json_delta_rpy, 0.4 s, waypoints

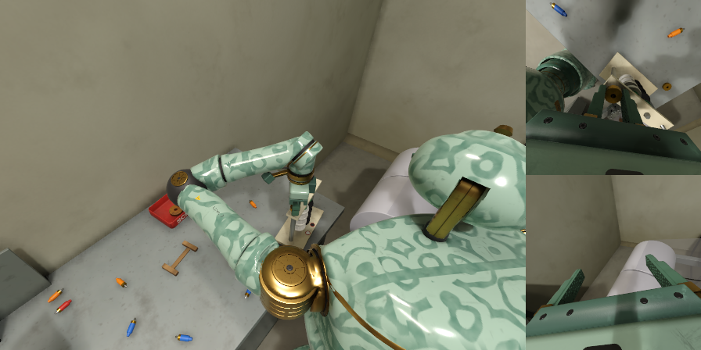R 520 -342 1007, 92 -20 -34, -21 -98 2, 110. L 372 161 985, -1 0 -100, 98 -18 -1, 27. Base. Camera -115 312 1594, 72 -8 -69, -11 -99 1

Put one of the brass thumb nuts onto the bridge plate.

{"right": {"position": {"x": 0.3, "y": -0.1, "z": -0.1}, "rotation": {"roll": -0.1, "pitch": -0.1, "yaw": 0.0}}, "left": {"position": {"x": 0.0, "y": -0.1, "z": -3.0}, "rotation": {"roll": 0.1, "pitch": -0.4, "yaw": 24.9}, "grip": 0.00}}
